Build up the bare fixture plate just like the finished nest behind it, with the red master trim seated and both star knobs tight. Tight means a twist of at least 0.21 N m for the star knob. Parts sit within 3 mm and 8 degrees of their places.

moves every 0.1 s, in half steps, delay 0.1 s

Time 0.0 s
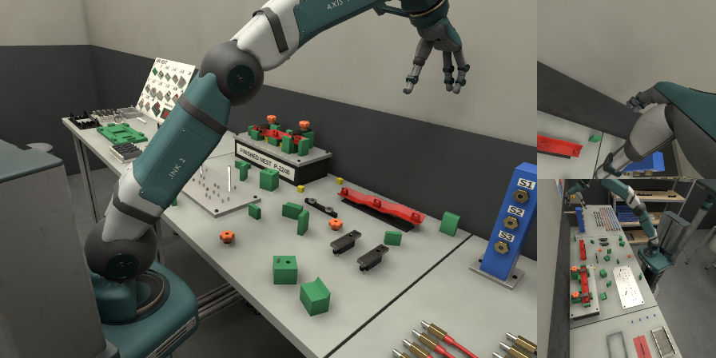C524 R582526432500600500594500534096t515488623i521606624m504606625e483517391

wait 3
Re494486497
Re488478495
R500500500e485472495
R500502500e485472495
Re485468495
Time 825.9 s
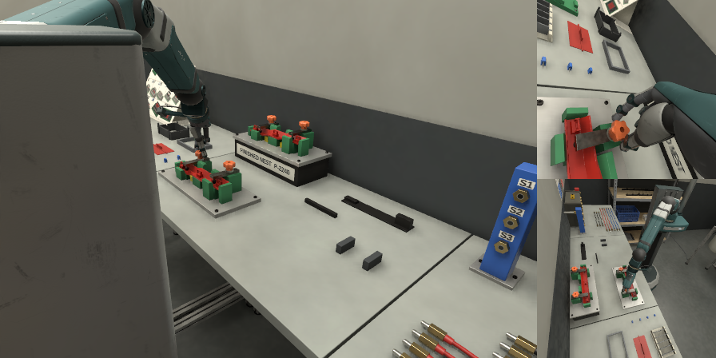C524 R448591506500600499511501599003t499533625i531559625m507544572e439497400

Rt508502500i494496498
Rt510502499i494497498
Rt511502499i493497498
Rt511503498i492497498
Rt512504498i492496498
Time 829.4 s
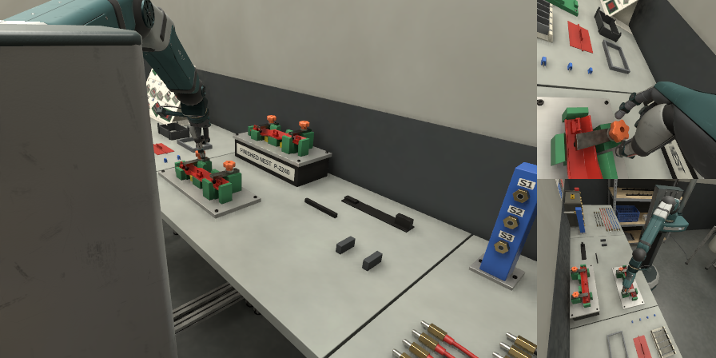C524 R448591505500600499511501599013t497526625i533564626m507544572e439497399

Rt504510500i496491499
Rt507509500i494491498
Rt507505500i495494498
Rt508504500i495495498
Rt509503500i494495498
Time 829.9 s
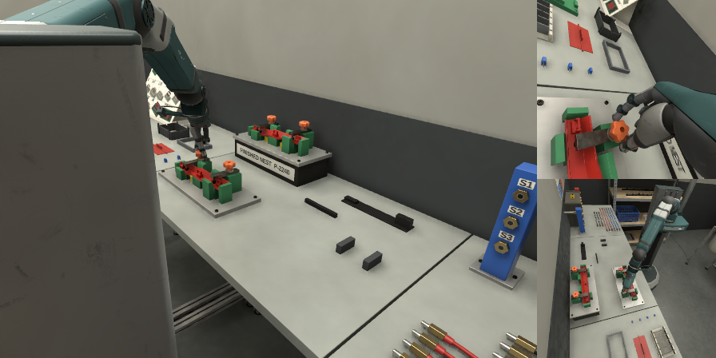C524 R448591506500600500511500599006t499531625i530561625m507544572e439497400

Rt510503499i492496498
Rt512502499i492496498
Rt514503499i492496498
Rt513504499i492496498
Rt511505499i493495498
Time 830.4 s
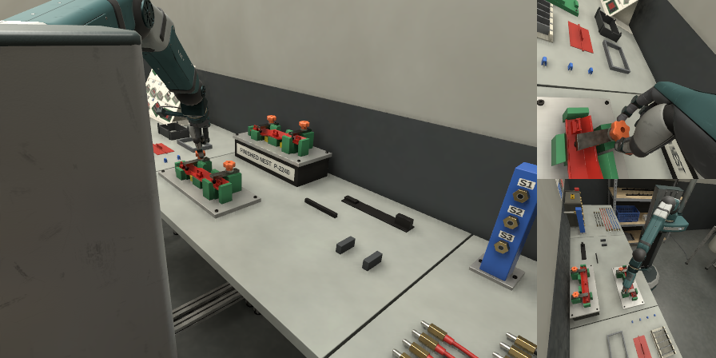C524 R448591506500600499511501599012t509527625i519565625m507544572e439497400

Rt510506499
Rt506505499i498496499
Rt505499500i499501500
Rt505495500i499506500
Rt504494500
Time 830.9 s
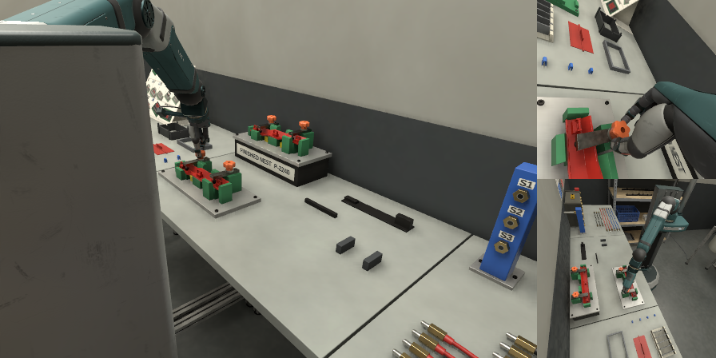C524 R448591506500600499511501599016t515524625i515567625m507544572e439497400

Rt501496500i499504500
Rt499498500i500502500
hold
Rt501500500
Rt500501500m500500501
Rt499501499i500501500m499500502
hold
R500500500501498497500t499498500i500503500
R496500498501488490500
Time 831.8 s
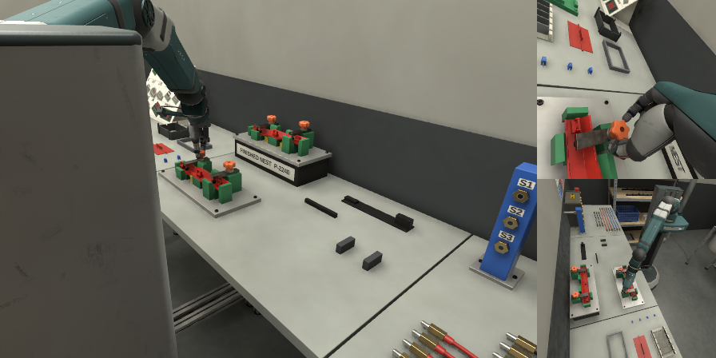C524 R448591506500600500511500599022t516521624i515573625m506544574e439497399

R494500497500478484500
R494500497500472479500
R495500499500472479500
R495500499501474481500
R495500499502474480500
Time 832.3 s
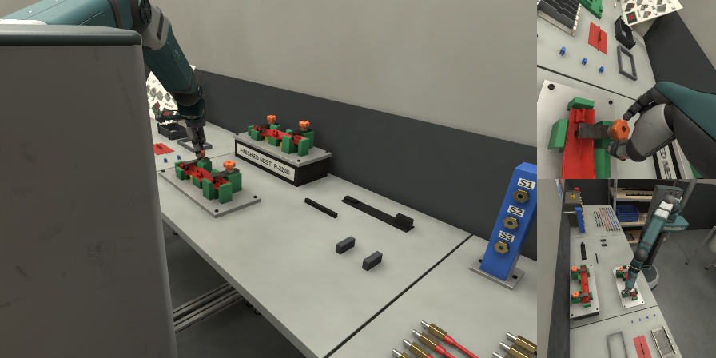C524 R447592505516599502488500599025t515519625i515575625m506544574e438496399

R495500499503476482500
R496502498503476482500
R497502499504480484500
R497502499504484486500
R498500497503488489500
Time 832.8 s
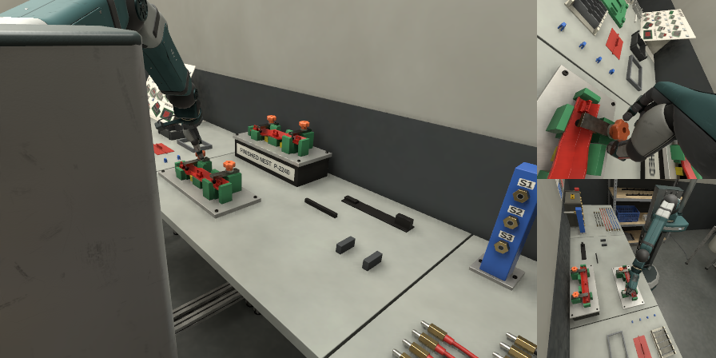C524 R447592505531595510469500595025t515519625i515575625m506544574e437494399

R499500498501492495500
hold
R500500500500500500500
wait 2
Rt500502500
R503500501t500508499i500494500m500500499
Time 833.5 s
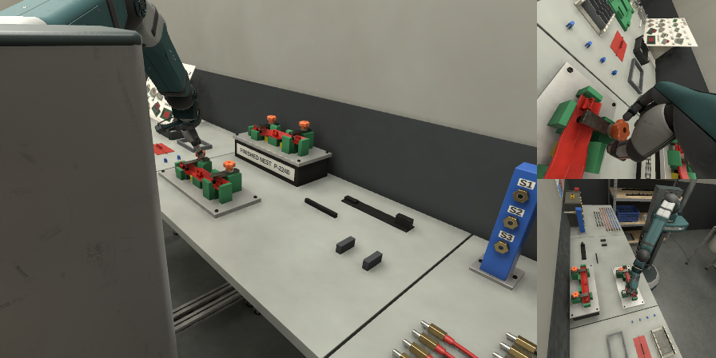C524 R447592505532594511467500594025t515519625i515575625m506544574e437493399

Rt500506500i500496500m501500500
Rt500505500i500496500m500500501
Rt500503500i500496500m500500501
Rt500504500i500496500
Rt500504500i500496500
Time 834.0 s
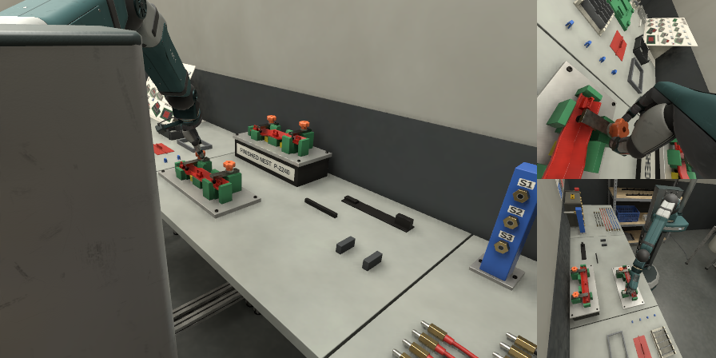C524 R447592505532594511467500594014t516526625i515569625m506544574e437494399

Rt500504499i500495499
Rt501516495i502484495m500500497
Rt502527490i504473490
Rt503530488i505470488m500500497
Rt502530488i505470488m500500497
Rm500500497
Rm500500497
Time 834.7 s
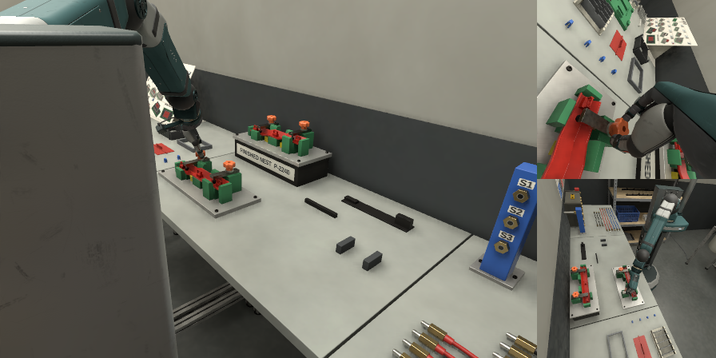C524 R448592505532594512467500594011t516529624i519566625m506544570e437494399

R497500499m500500497
hold
Rt504531488m500500497
R496498498497502502500
R496498498496504505500t505531487m500500497
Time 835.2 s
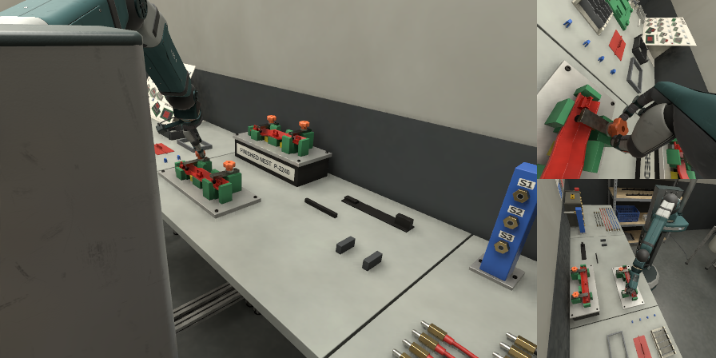C524 R448591505532594511468500595011t515529624i521566625m506544565e437494399

R496498498497506506500
R496496498497508506500
R495496499495508507500t507531487m500501499
R496496500495510507500
R497496499498510508500
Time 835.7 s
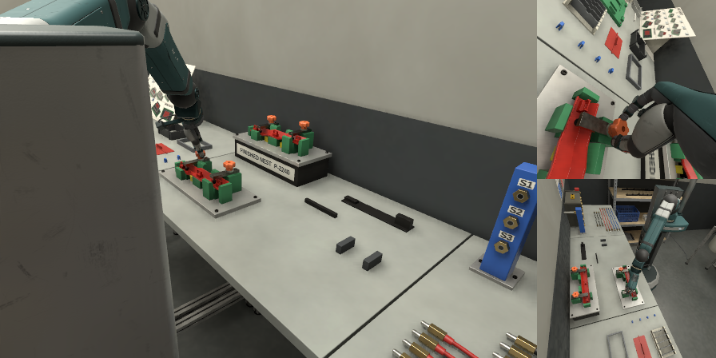C524 R448592505526596507475500597011t514529624i521565625m506545563e437494399

R497496499498510508500
R497494499498510508500t509531487
R497494499498510508500
R497494499498510508500
R497494499498510508500t511531486i499471487
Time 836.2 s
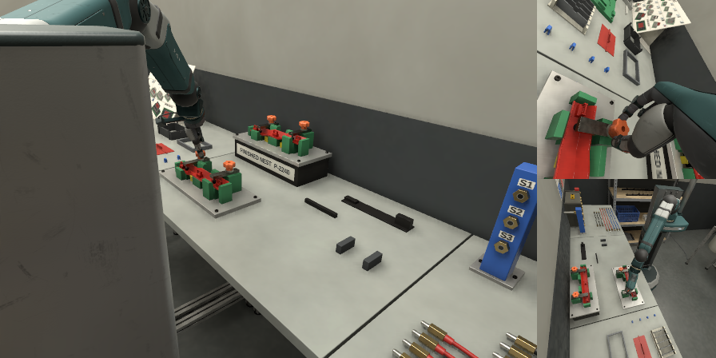C524 R448592505520598503484500599011t513529624i521565625m506545563e438495399

R497494499498510508500
R498494501498510508500
R498494501499508505500t512532487i502472488
hold
R497492499499504503500
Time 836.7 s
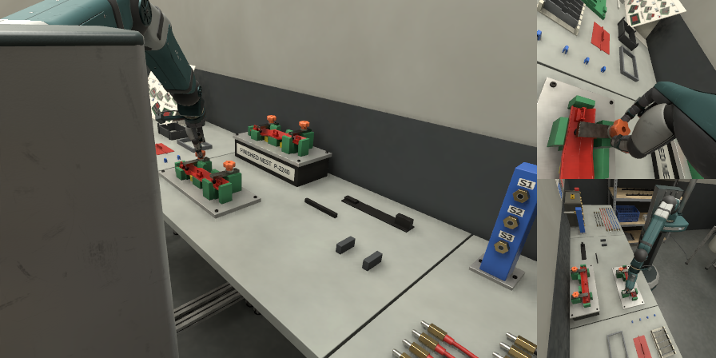C524 R447592505515599501490500600011t515528624i515565625m506545563e438496399

R499492498500504504500i505474490
R500492500502504503500
R497492499502504503500i504472489
R494494501499504503500t508531487i500470487
R494494501499504503500
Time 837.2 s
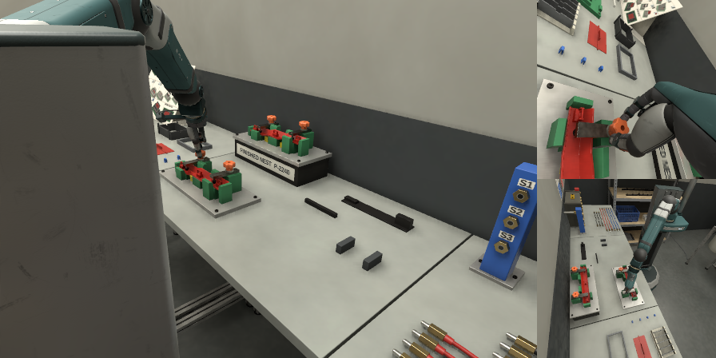C524 R447592505512599500494501600011t518529624i515566625m506545563e438496399

R498494501500504504500i505472489
R496494500502504503500
R494494501500504504500i502471488
R494494501499504503500i500470487
R493494500500506504500
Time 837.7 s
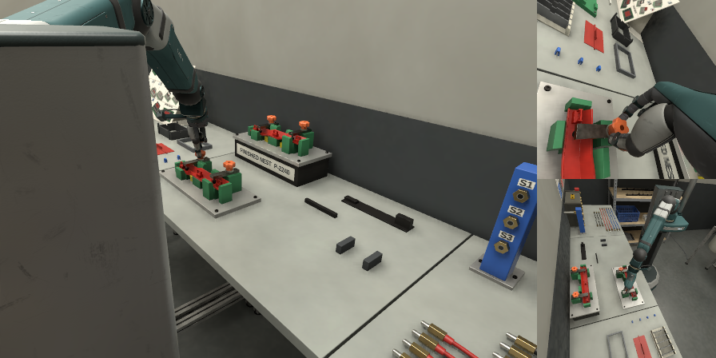C524 R448591505510600500498500600011t519529624i519566625m506545563e439496399

R494494501501510506500
R497494502501512509500
R498494501501512509500
R497494502501508506500
R497494502500506504500
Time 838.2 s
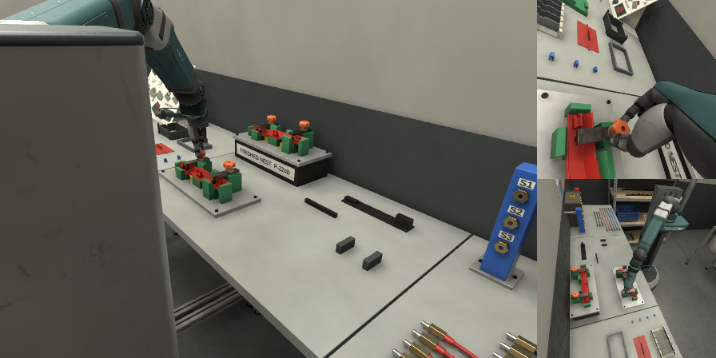C524 R448592505504600500505500600011t517529624i517566625m506545563e439496399

R498494501500506504500i503471488
R499494503
R499494503502504503500
R499494503502504503500
R498494501502504503500
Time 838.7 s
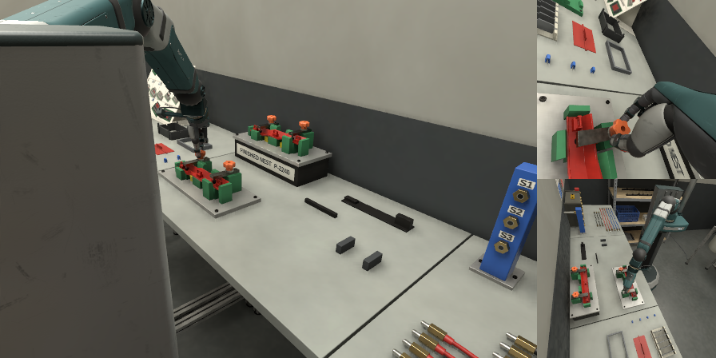C524 R448592505502600500509500600011t516529624i518566625m506545563e439496399

R498494501500504504500
R499494503500504504500
R498494501500504504500
R498494501502504503500
R498494501502506503500
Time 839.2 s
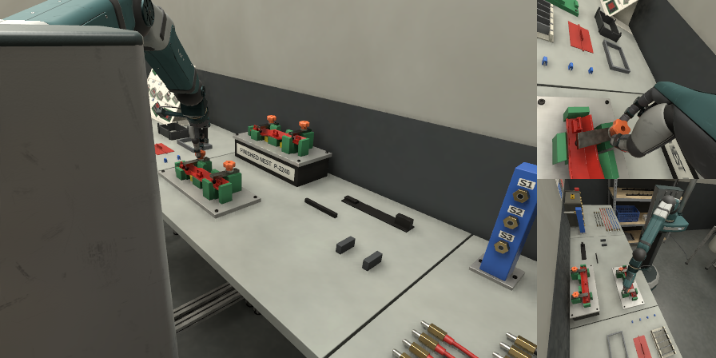C524 R448592505499600500512500599011t516529624i518566625m506545563e439496399

R498494501501508506500
R498494501501510506500t511531487
R500494500502512508500
R501494502502512508500
R501494502502512508500
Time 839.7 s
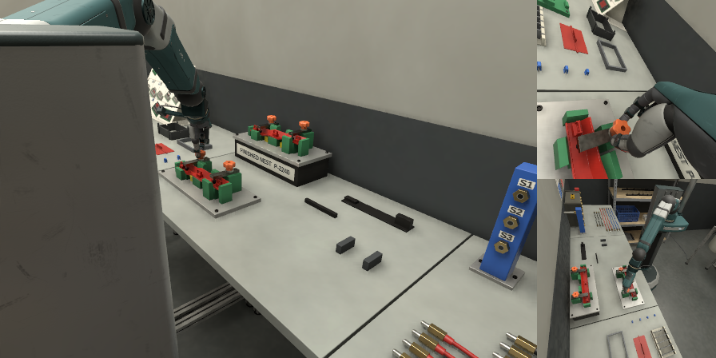C524 R448592505493600501520500598011t516529624i518566625m506545563e440495399

R499494503502512508500
hold
R498494501502504503500t512531486
R498494501501502502500
hold
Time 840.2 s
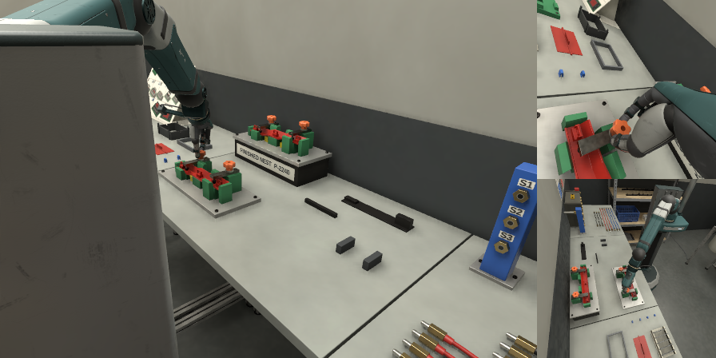C524 R448592505490600502525500597011t516529624i518566625m506545563e440495399

hold
R499494503502506503500
R500494500502510508500
R500494500502512508500t513531486
R501494502502512508500
R500494500504512507500
